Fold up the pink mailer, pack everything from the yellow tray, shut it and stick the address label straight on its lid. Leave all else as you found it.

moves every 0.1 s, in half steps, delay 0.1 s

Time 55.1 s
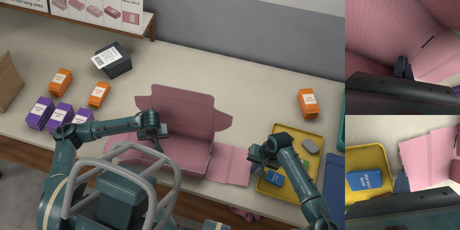C556 R564826411472596508408471526000e597776335 L474827443498597523400499492002e403793427

R475480512514500546500
R468474512511498539500
R455470516507498525500
R438468517
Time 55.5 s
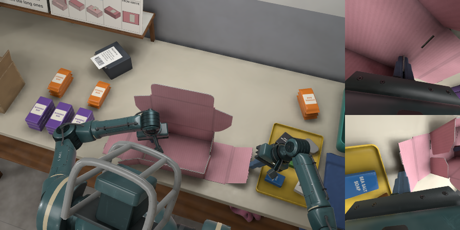C556 R562821412445582515421443522000e598778330 L474827443498597523400499492002e402793427

R420470523
R427466524e494490536
R423470524
R419478526
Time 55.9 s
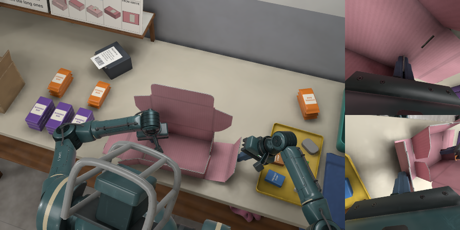C556 R547814416444581515422442521000e597777335 L474827443498597523400499492002e402793427

R435486521
R465490514
R521496497500500500500
R573506482498500495500
